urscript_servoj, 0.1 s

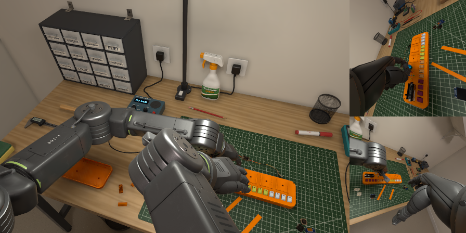R joints 126 6 -99 98 -92 81 -88, 464 88 330, 0 0 -100, 100 0 0, 81, tips 13 -10 103, 18 89 104, 3 90 105, -11 90 102, -24 88 86. L joints 70 45 -72 90 56 -71 41, 602 213 104, -13 3 -99, -99 9 14, 0, tips 27 -65 80, 24 -92 102, 4 -34 54, -9 -32 50, -19 -32 46. Torso joints 697. Camera 315 -67 757, 29 61 -74, 90 -44 -2
servoj([2.1991, 0.1056, -1.7297, 1.7153, -1.6129, 1.4153, -1.5278]) # right
rq_move(0) # right
set_thumb([0.013, -0.010, 0.103]) # right
set_index([0.018, 0.089, 0.104]) # right
set_middle([0.003, 0.090, 0.105]) # right
set_ring([-0.011, 0.090, 0.102]) # right
set_little([-0.024, 0.088, 0.086]) # right
servoj([1.2221, 0.7786, -1.2632, 1.5785, 0.9834, -1.2421, 0.7079]) # left
rq_move(255) # left
set_thumb([0.027, -0.065, 0.080]) # left
set_index([0.024, -0.092, 0.102]) # left
set_middle([0.004, -0.034, 0.054]) # left
set_ring([-0.009, -0.032, 0.050]) # left
set_little([-0.019, -0.032, 0.046]) # left
set_torso([0.697])

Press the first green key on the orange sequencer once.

servoj([1.2115, 0.7068, -1.2704, 1.5110, 0.9882, -1.2015, 0.6520]) # left
set_thumb([0.027, -0.066, 0.080]) # left
set_middle([0.004, -0.033, 0.055]) # left
set_ring([-0.008, -0.031, 0.050]) # left
